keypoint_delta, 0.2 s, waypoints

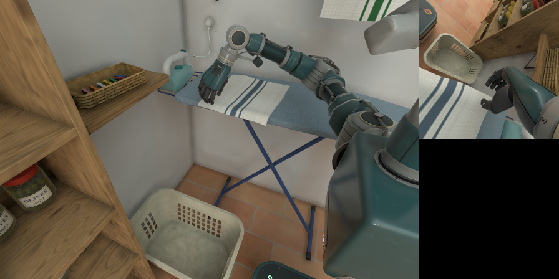R 20 384 729, -8 91 41, -61 28 -74, 34, tips 15 23 124, 21 72 126, 4 72 125, -13 72 122, -28 74 109. Camera 1320, 0 63 78, 100 0 0

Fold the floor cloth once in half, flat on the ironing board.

R507512471515475530518496525t500498500i500501500m500502500r500501500l500502500
